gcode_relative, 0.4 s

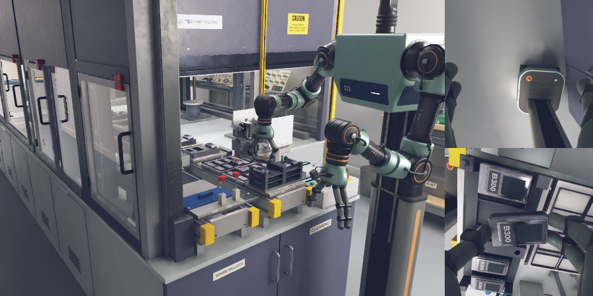R 309 -351 285, 0 0 -100, 52 -85 0, 59, tips 0 -38 145, 12 38 146, -12 38 146. L 428 230 310, 13 1 -99, 2 -100 0, 126, tips 0 75 145, 12 -74 147, -12 -74 147. Base. Camera 1089 1023 798, -38 -88 -29, -92 39 0

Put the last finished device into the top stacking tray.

T1 G91 G1 X-13.5 Y18.8 Z-7.0 A0.0 B0.0 C-13.6 S44.1
